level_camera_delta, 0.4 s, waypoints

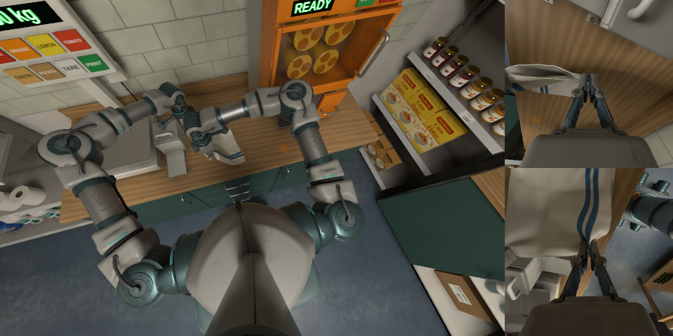R -185 672 322, -1 100 1, 56 1 -83, 3. L -276 672 444, 0 100 0, -57 0 82, 3. Base. Head -16 69. Camera 812, 0 93 36, 100 0 0

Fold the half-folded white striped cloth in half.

R544442487499469499499 L514442460499469500503 B500500500
